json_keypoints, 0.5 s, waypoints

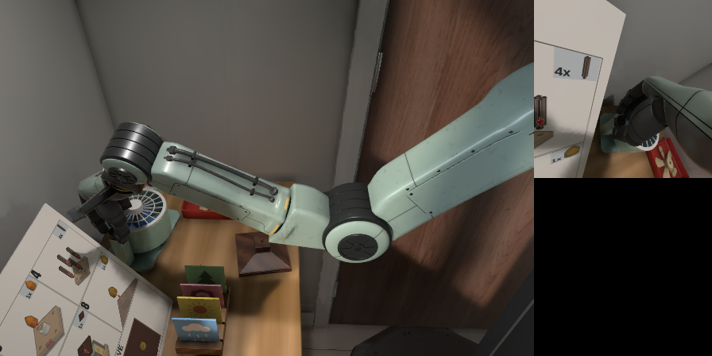R 778 -82 864, 0 1 -100, 76 -65 0, 27, tips 19 33 149, 31 79 150, 8 79 150, -13 48 79. Base. Camera 466 412 1426, 3 -76 -65, -100 -4 0
{"arm": {"points": [777.4, -83.6, 984.1, 759.9, -67.0, 864.2, 795.9, -97.5, 864.0], "thumb": [19.5, 32.6, 148.7], "index": [30.7, 78.8, 149.7], "middle": [8.3, 79.1, 149.7], "ring": [-13.2, 48.3, 79.4]}, "base": [0.0, 0.0, 0.000]}

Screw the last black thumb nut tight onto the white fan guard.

{"arm": {"points": [776.7, -82.8, 984.6, 753.9, -77.6, 864.6, 800.2, -86.2, 864.7], "thumb": [19.7, 32.7, 148.7], "index": [30.7, 78.7, 149.7], "middle": [8.3, 78.4, 149.7], "ring": [-13.2, 48.3, 79.5]}}
